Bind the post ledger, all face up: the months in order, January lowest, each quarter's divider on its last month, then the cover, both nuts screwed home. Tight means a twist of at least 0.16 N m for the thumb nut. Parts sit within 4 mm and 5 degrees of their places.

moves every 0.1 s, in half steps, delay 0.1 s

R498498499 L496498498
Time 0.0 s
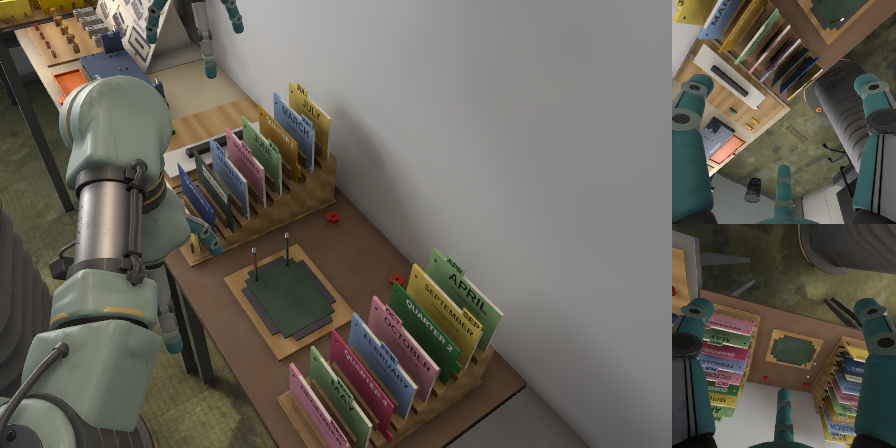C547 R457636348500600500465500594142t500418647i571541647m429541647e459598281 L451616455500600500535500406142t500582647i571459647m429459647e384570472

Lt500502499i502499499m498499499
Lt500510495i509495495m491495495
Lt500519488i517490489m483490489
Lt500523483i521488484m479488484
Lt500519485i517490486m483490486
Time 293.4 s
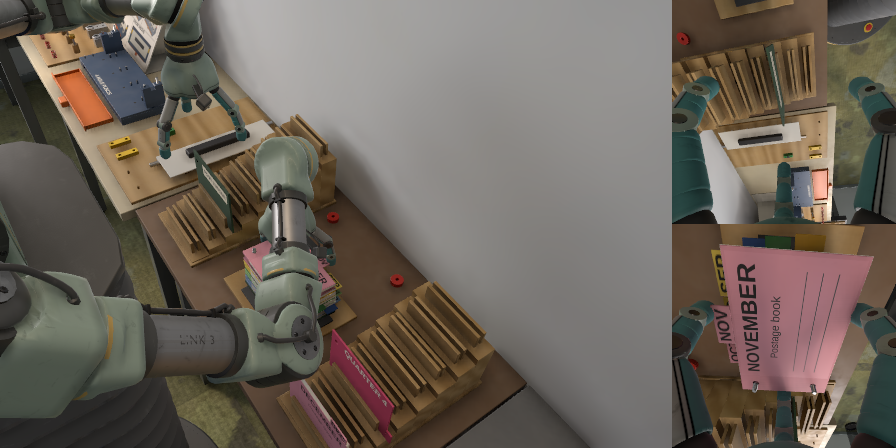C547 R489696407500600500401500485134t500422645i564538645m437536647e491651338 L447654448500600500443500418138t500577647i567462647m433462647e385612475

hold
hold
hold
hold
Rt500504501i495496501m499500500
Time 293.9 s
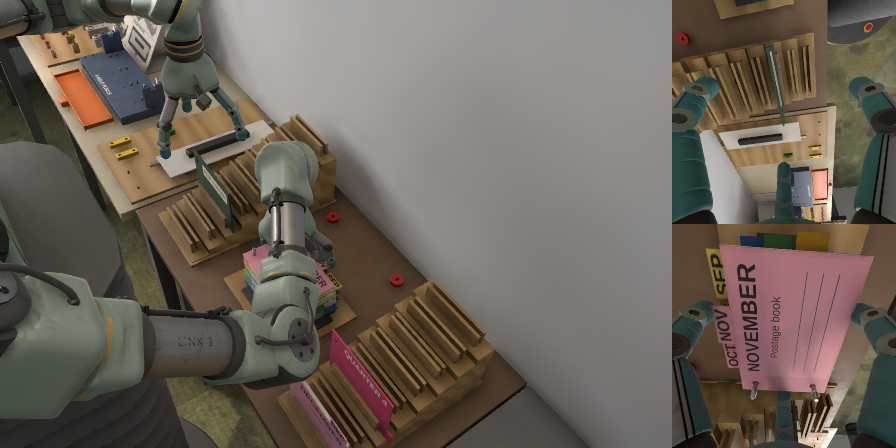C547 R489698407500600500401500485135t500421645i564538645m436537647e490652338 L447654448500600500443500418138t500577647i567462647m433462647e385612475

R499494497t500499500i500500501m500500501
Rt500498500i501501500m499501500
R499492497t500497500i502501500m499501500
R499488497t500497500i503501500m497502500
R499480497t500494500i508504500m493504500
R499460497i508504499m492504498
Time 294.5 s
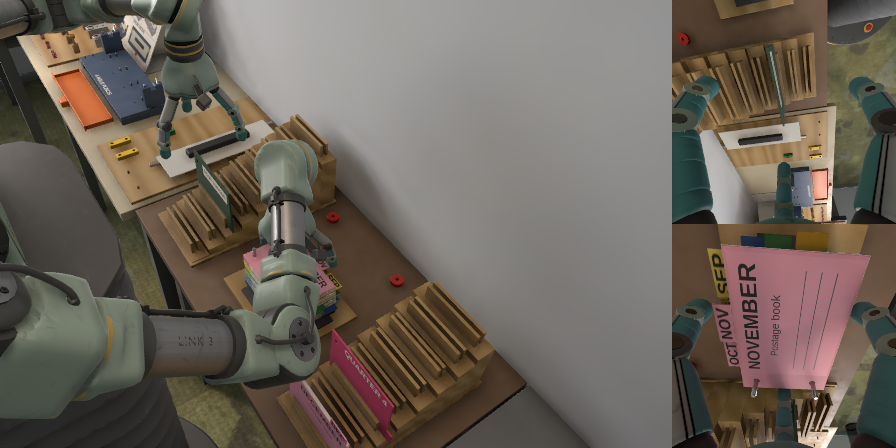C547 R489697407500600500401500486142t500417645i567540645m434539647e490651338 L447654448500600500443500418138t500577647i567462647m433462647e385612475

R499438497t500498500
R500428496t500501500i501500500e531460513
R500432496
R500452496m499501500
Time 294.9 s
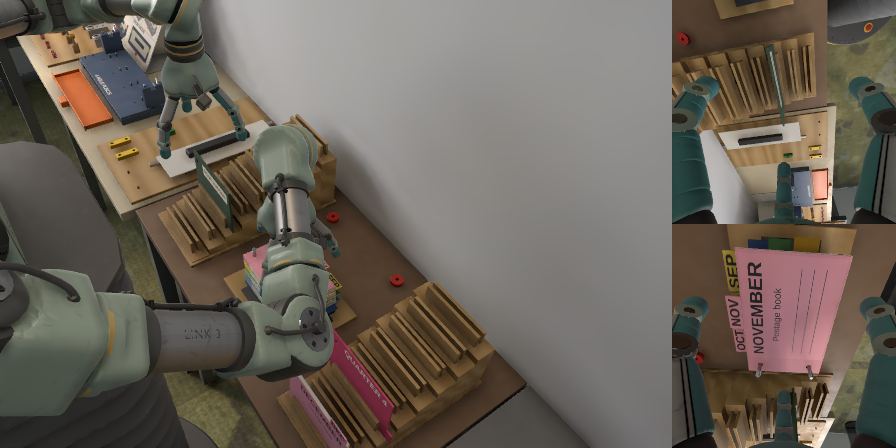C547 R489689407500600501401500486142t500415645i574543645m427542645e494647338 L447654448500600500443500418138t500577647i567462647m433462647e385612475

R499472497
hold
hold
hold
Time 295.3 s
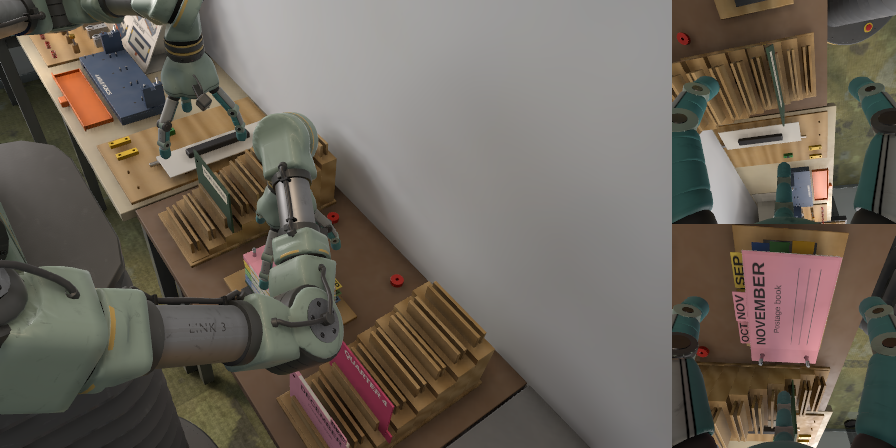C547 R489685407500600500401500486142t500415645i574543645m426543645e496644339 L447654448500600500443500418138t500577647i567462647m433462647e385612475

hold
R502488487500504500500t500510502i492495502m508495502e516486495
R504476475501508498500t500514502i489493502m511493502e536472482
R511458452503514499500i491495501m509495501e557456461
R514442431503520499500t500509500i490494500m510494500e568446444
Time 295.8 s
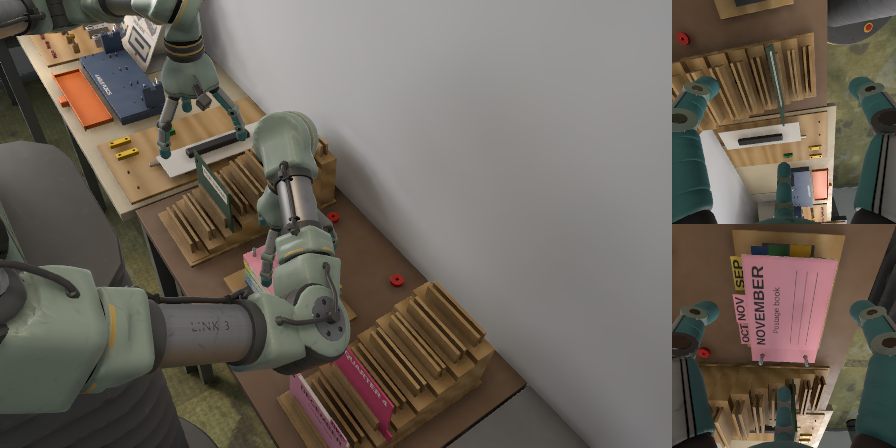C547 R490683406500600500401500488134t500426647i565538647m435537647e498642338 L447654448500600500443500418138t500577647i567462647m433462647e385612475

R519428413503524499500t500507500i490494500m510495500e574438432
R519422402504528497500i490494500m510494500e574432423
R519430394504530497500t500505500i490494500m510494500e568436413
R520442387503532499500t500505500i490494500m510494500e557444403
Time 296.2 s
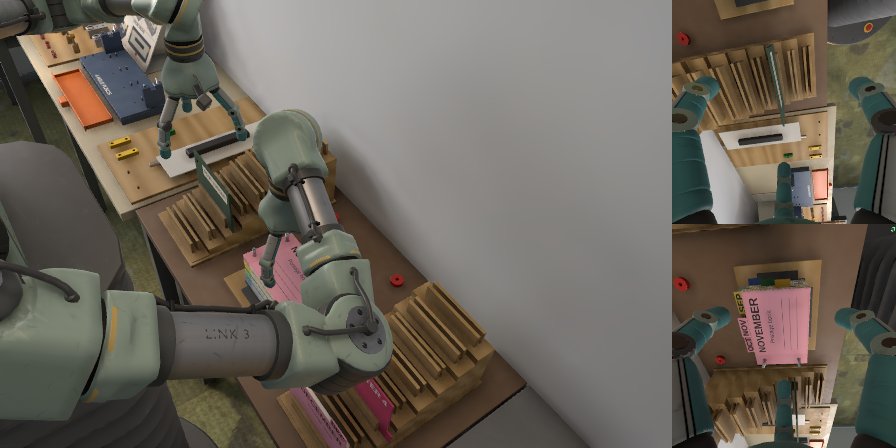C547 R492674396502600502400502498113t500434647i555532647m445532647e509634329 L447654448500600500443500418138t500577647i567462647m433462647e385612475

R522456379503532499500t500507500i490494500m510494500e545456391
R524468376501532498500t500508500i490494500m510494500e536466382
R526476372502532496500t500509500i490494500m510494500e526472375
R526484372502532496500t500509500i490494500m510494500e517476372
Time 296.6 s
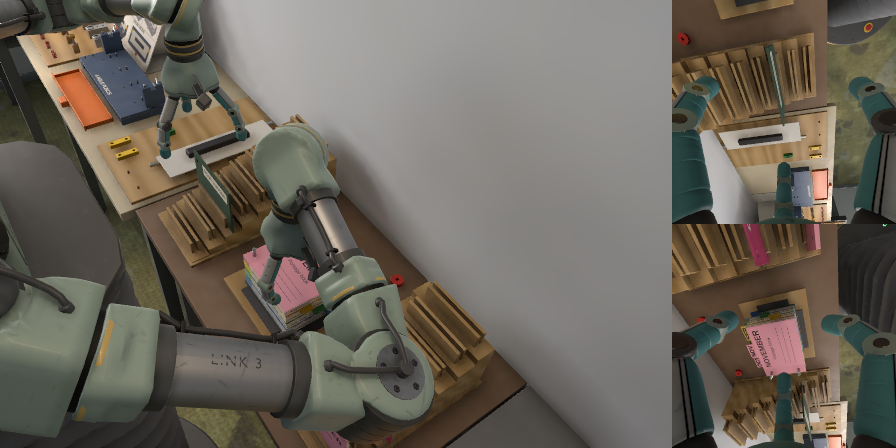C547 R496666376504600504401503517087t500443647i542524647m458524647e517626313 L447654448500600500443500418138t500577647i567462647m433462647e385612475

R525496374504532497500t500509500i489494500m510494500e503488368
R522512379503530499500t500508500i489494500m511494500e490502368
R519536389503526499500t500511500i489494500m511494500e474522373
R518556402501522498500t500512500i489494500m511494500e462536383
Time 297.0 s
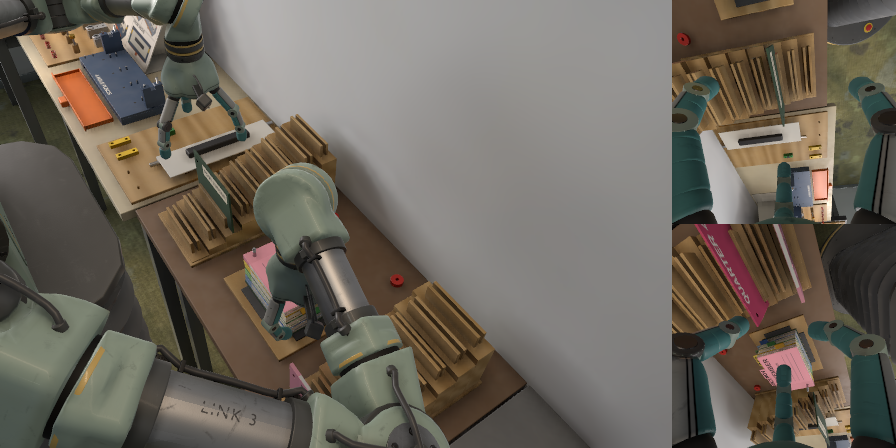C547 R500666358506600505406504533061t500454647i530517647m470517647e519623292 L447654447500600500443500418138t500577647i567462647m433462647e385612475

R515570420501516498500t500512500i494496500m507496500e454546404
R511572441501512498500t500513500i495497500m505497500e454548426
R507562463t500513500i496498500m504498500
R504546479t500503499i496498499m504497499
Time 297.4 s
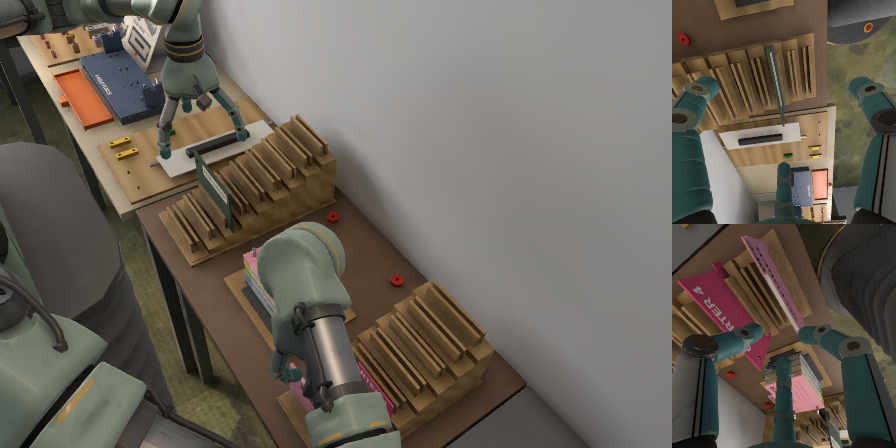C547 R502675346507600505409504541040t500467647i522512647m478513647e513629276 L447654447500600500443500418138t500577647i567462647m433462647e385612475

R500528491t500510496i485491493m515491493
Rt500503499i497498499m503498499
Rt500511497i490494495m510494495
Rt500498502i507504503m493504503
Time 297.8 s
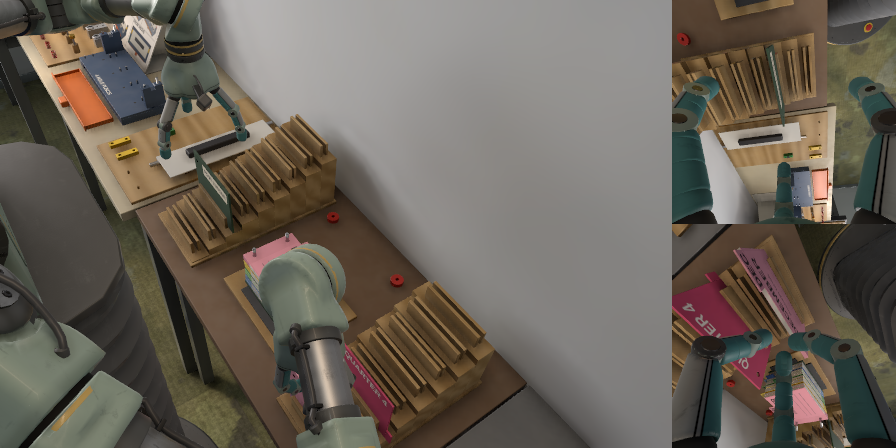C547 R503682344507600505409504542018t500478645i513507644m487507644e509633272 L447654448500600500443500418138t500577647i567462647m433462647e385612475

Rt500499502
hold
hold
hold
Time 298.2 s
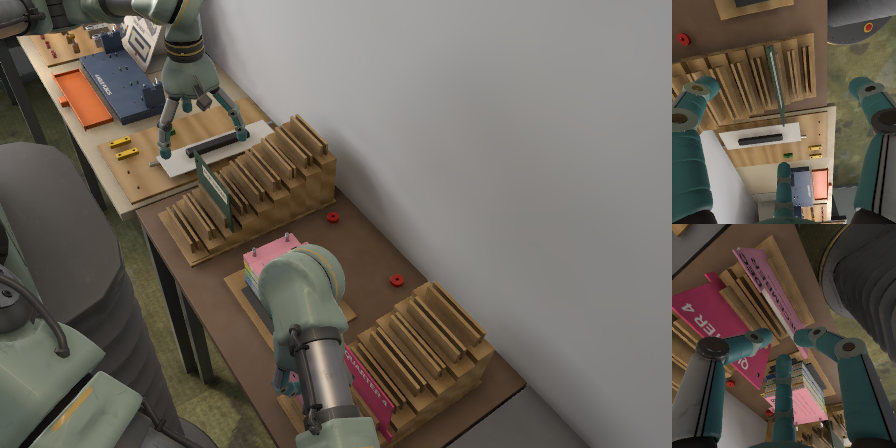C547 R503682344507600505409504542026t500478647i518510646m483510646e509633272 L447654447500600500443500418138t500577647i567462647m433462647e385612475

R497498501
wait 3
R497510501
R497526501
R497542501
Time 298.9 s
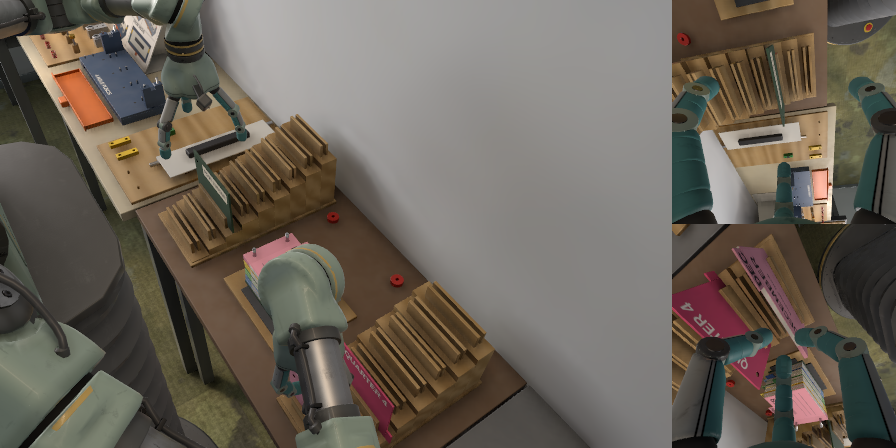C547 R503682344507600505409504542027t500478647i519511646m481510646e509633272 L447654447500600500443500418138t500577647i567462647m433462647e385612475

R498548499
R498544499
R498536499500500500500
R498522499
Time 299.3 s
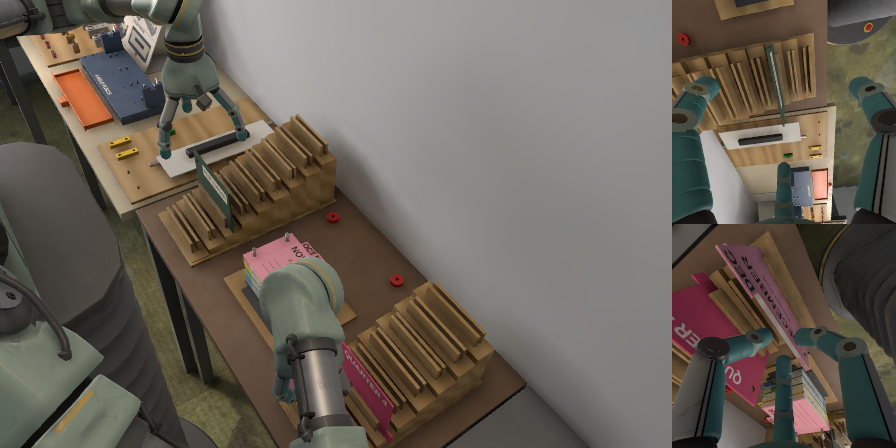C547 R503689344507600505409504542027t500478647i519511646m481510646e506638272 L447654447500600500443500418138t500577647i567462647m433462647e385612475

hold
hold
hold
hold
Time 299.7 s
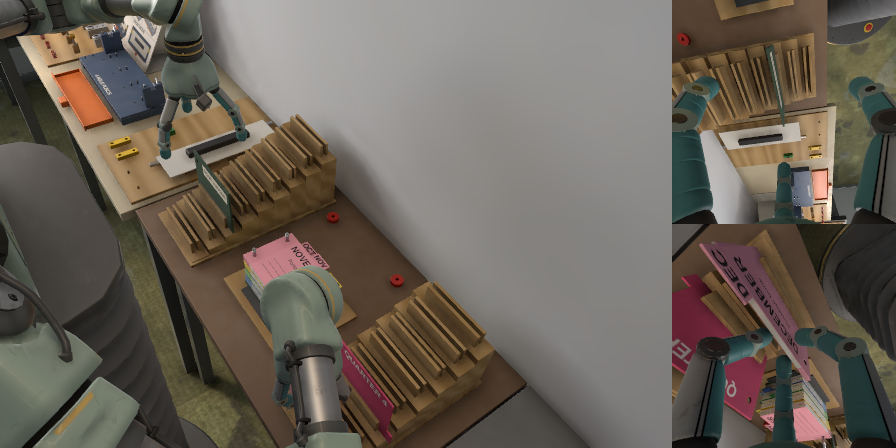C547 R503692345507600505409504542027t500478647i519511646m481510646e505639272 L447654447500600500443500418138t500577647i567462647m433462647e385612475

Rt500505500i496498500m504498500 L499498497
L500498496
Rt500506500m504498500
Rt500505500i496498500m504498500 L500498496
Rt500505500i496498500m504498500 L502498496
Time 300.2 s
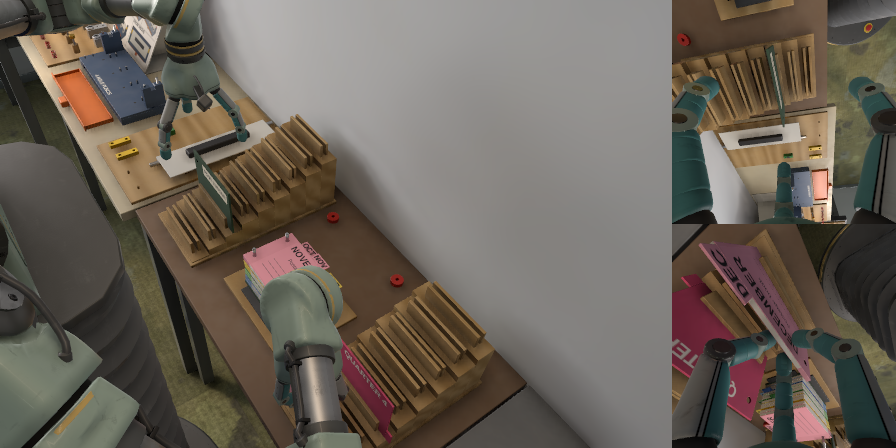C547 R503692344507600505409504542018t500484647i515509646m485509646e505639272 L447654447500600500443500418138t500577647i567462647m433462647e385612475

Rt500505500i496498500m504498500 L502498496
Rt500505500i496498500m504498500 L502496496
Rt500506500i498499500m504498500 L502496496
Rt500506500i501500500m504497500 L500496496
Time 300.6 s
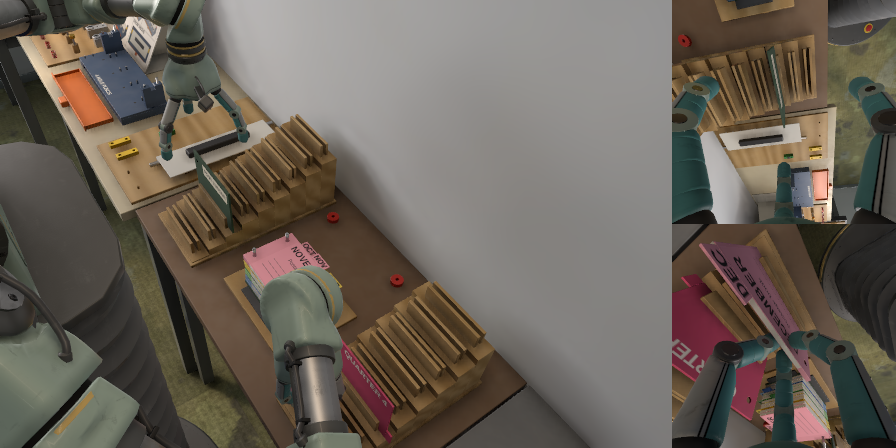C547 R503692344507600505409504542009t500489647i512507647m489506647e505639272 L448654447500600500443500418138t500577647i567462647m433462647e386612475

Rt500507499i500500499m505497500 L500498496
Rm505497500 L500498496
Rt500503498i498498499m502499499 L502498496
R498494499t500512493i486491492m513493491 L502498496
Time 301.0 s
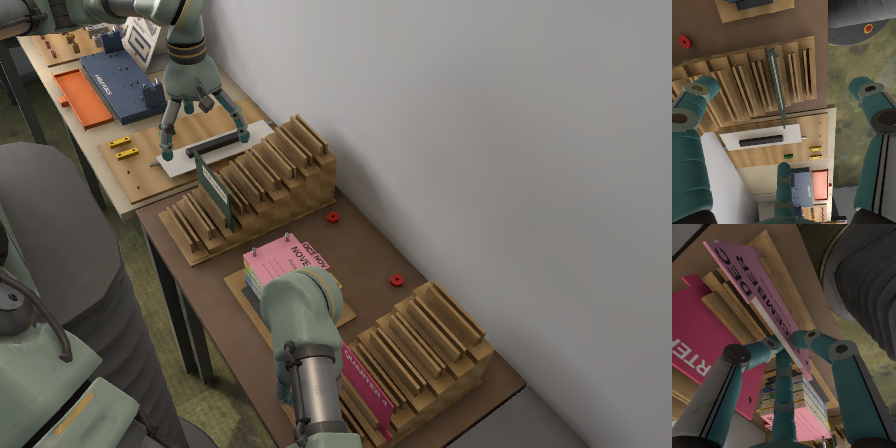C547 R503692344507600505409504542005t500493648i514508647m493504648e505639272 L448654446500600500443500418138t500577647i567462647m433462647e386612475

R498488499t500521486i474485482m524486480 L502498496
R497466501t500527481i468481474m530482472 L503498495
R496438504m529483473e525470517 L504496493501502498500
R488402514t500525482e545448536 L509494487502508492500
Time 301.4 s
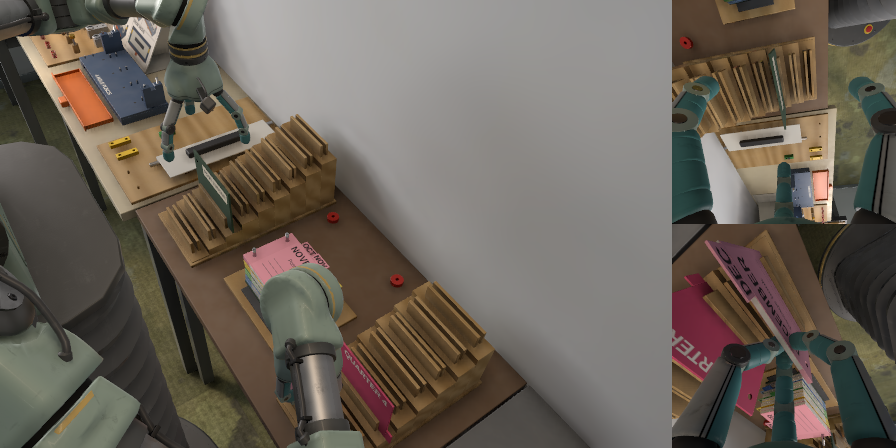C547 R503690345507600505409504542000t500495646i511507646m495504646e505639272 L449654446500600500443500418138t500577647i567462647m433462647e387612475

R479374530m528483474e562426560 L516492477504516484500
R470356552499502502500e576406589 L529488461505526471500
R466354573499508506500e576398612 L542484447506534461500
R479370601502520514500 L552482436506540452500
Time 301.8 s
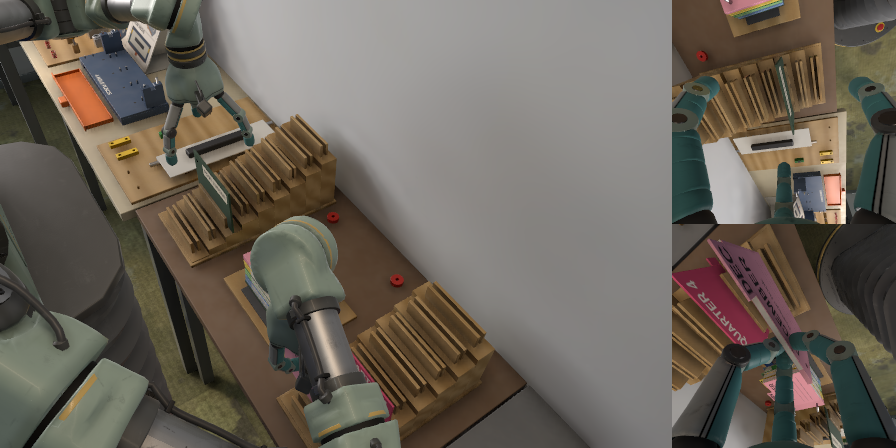C547 R500675348507600506409504542000t500495646i511507646m495504645e513629278 L451653443506600501438505421138t500577647i567462647m433462647e388614474

R495396623505534525500 L559480431508544448500e520590459
R515426637507550535500 L562480426509546446500e524602447
R527450639510560543500 L566480421509548446500e528612436
R537466623513566546500 L569480420509548446500e529618423
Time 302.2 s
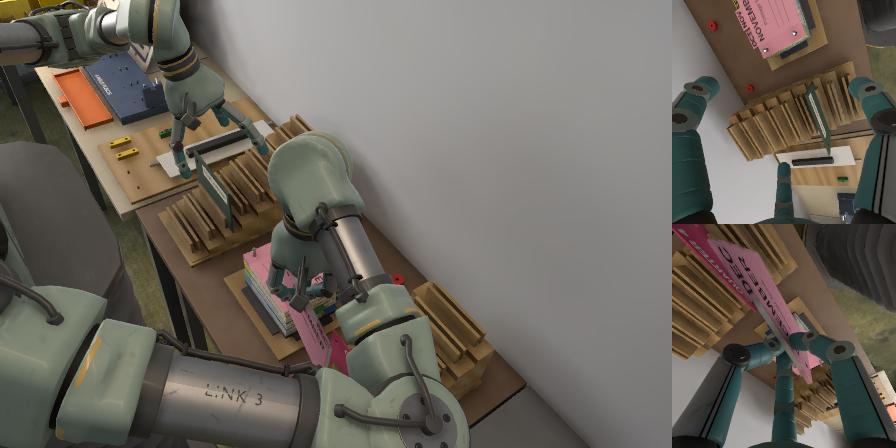C547 R499657368496600507419492558000t500495646i511507646m495504645e521617297 L462651432535594500425528440138t500577647i567462647m433462647e390626469

R540474605514568549500 L571482419507546445500
R540478587514568549500 L570482421508546444500
R540482576514570549500 L570482421507544445500
R539484571514570547500 L570486427509542446500e518614379
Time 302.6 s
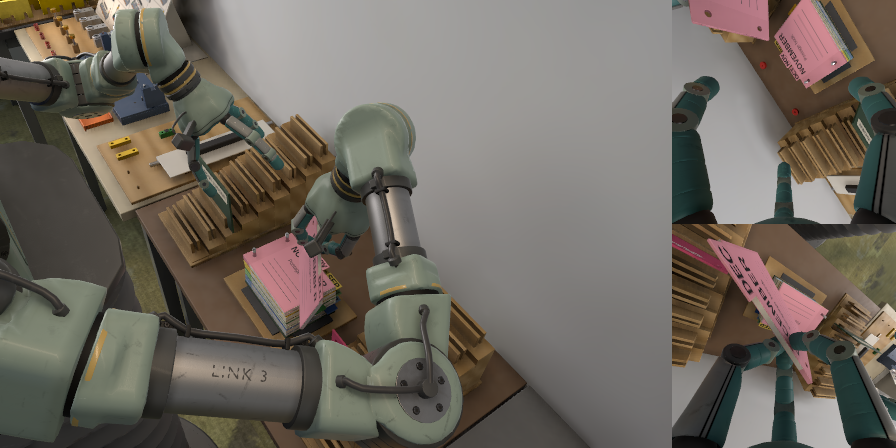C547 R504653383477596517444473578000t500495646i511507646m495504645e521618306 L472648421556583492423548458138t500577647i567462647m433462647e395643457

R536484567514568545500 L569496434509540451500e514602377
R531486558512558539500 L570512445508534457500e507592378
R524488546510546534500 L571526457507530463500e501574389
R516492530507532521500 L568536467506524470500e501558404
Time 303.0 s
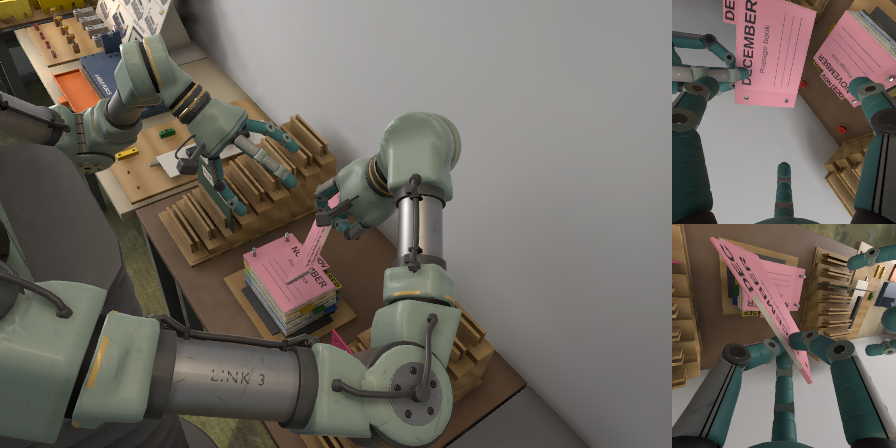C547 R510651395463586535486457589000t500495646i511507646m495504645e520621308 L485647410573565480432570477138t500577647i567462647m433462647e397659440

L564538474506520474500e499544421
R501496507 L553534479505516480500e501530440
L538526486504512484500
L522514491
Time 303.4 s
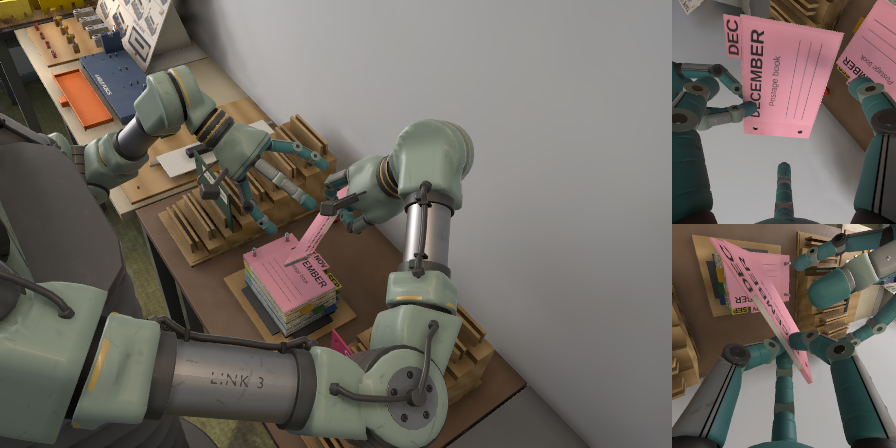C547 R512650398461582541499455589000t500495646i511507646m495504645e519623308 L495653405579556473440579486138t500577647i567462647m433462647e397667427

hold
hold
L498498499
hold
hold
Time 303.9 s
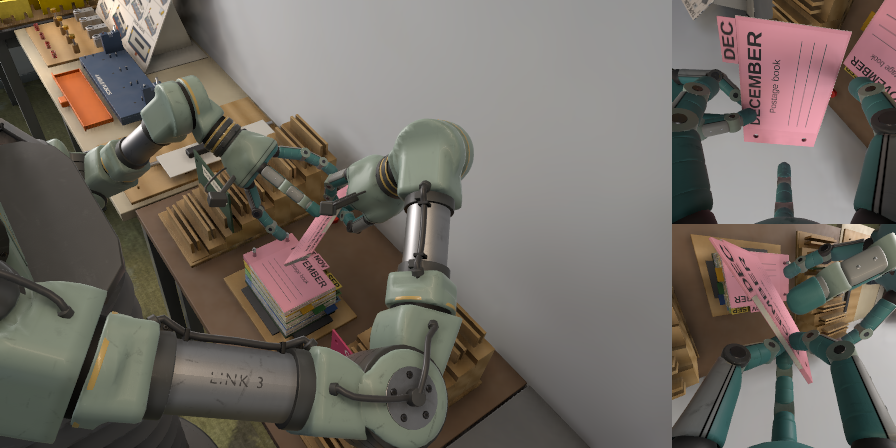C547 R512650398461582542499455589000t500495646i511507646m495504645e519623308 L497655405580553471442581488138t500577647i567462647m433462647e396668423

hold
hold
L496496500
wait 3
L497498501
hold
hold
L507504499503504499500
L517510497505506498500
L530516493508508497500
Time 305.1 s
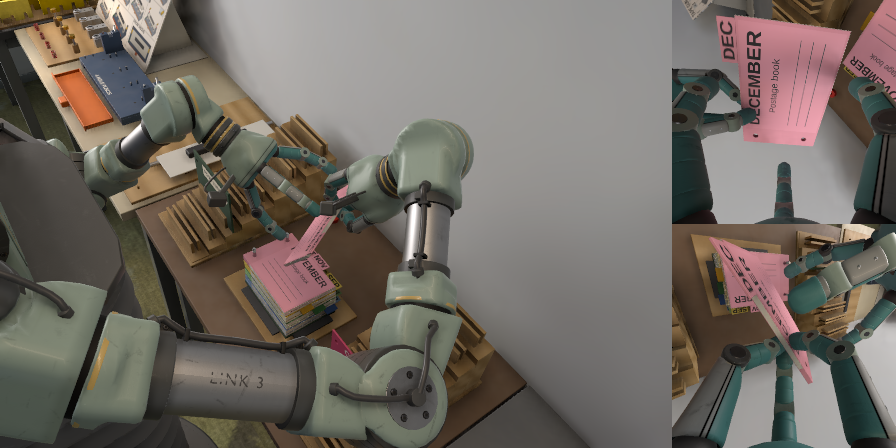C547 R512650398461582541499455589000t500495646i511507646m495504645e519623308 L497655405580553471442581488138t500577647i567462647m433462647e396668424

L536520491508508497500
L534518490
L525516490
L514508494
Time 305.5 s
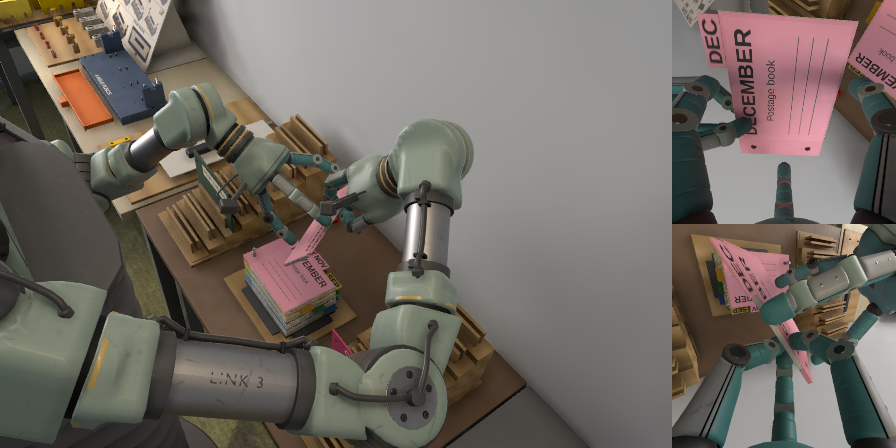C547 R512650398461582541499455589000t500495646i511507646m495504645e519623308 L502657404579553470443582493138t500577647i567462647m433462647e399668422

hold
hold
L498498499
hold
hold
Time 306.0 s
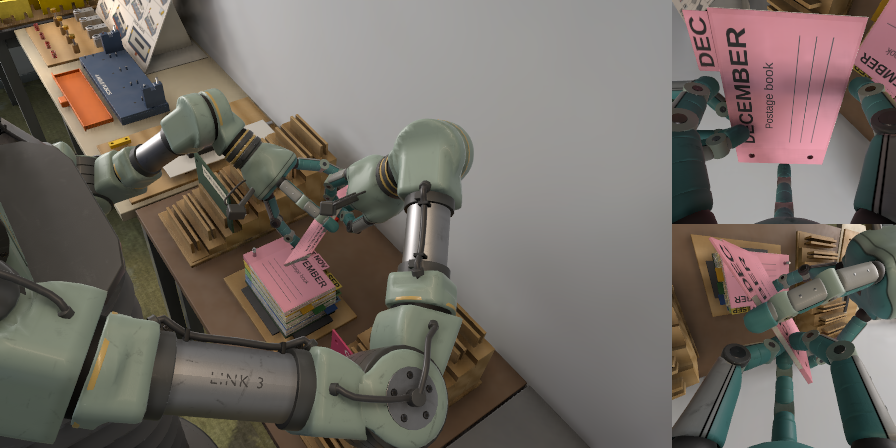C547 R512650398461582541499455589000t500495646i511507646m495504645e519623308 L505659403579553470443582494138t500577647i567462647m433462647e400668421

Lt500495501i494503501m504502500
hold
Lt500495501m504502500
Lt500496500i495503500m504502500
Lt500496500i495503500m504502500
Lt500496500m504502500
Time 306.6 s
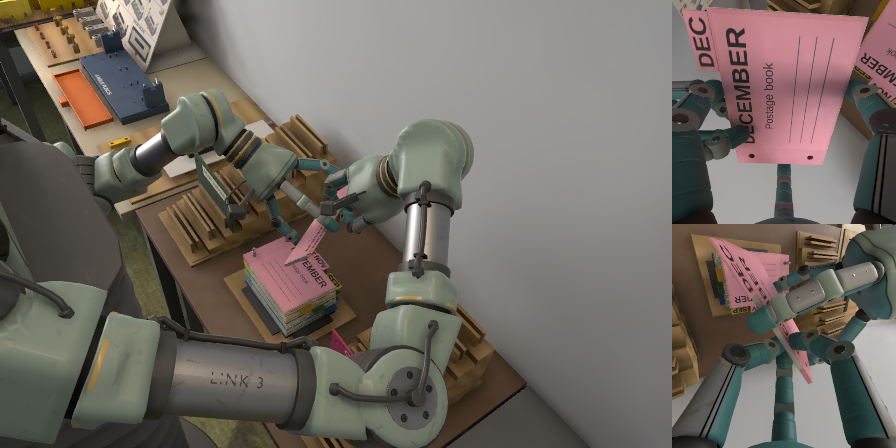C547 R512650398461582541499455589000t500495646i511507646m495504645e519623308 L505659403579553470443582494126t500571648i561465648m438464647e400668421

Lt500496500i495503500m504502500
Lt500496500i495503500
Lt500495500i495503500
Lt500494500m502501500
Lt500492500m503502499
Lt500490500
